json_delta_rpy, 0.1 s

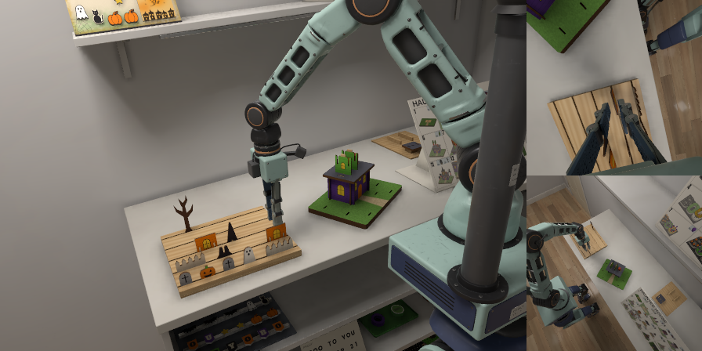R 405 276 96, 0 -1 -100, -100 3 0, 20. Base. Camera -417 626 650, 83 -33 -44, -41 -90 -10

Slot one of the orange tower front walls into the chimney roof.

{"arm": {"position": {"x": 0.0, "y": 0.2, "z": -0.5}}}
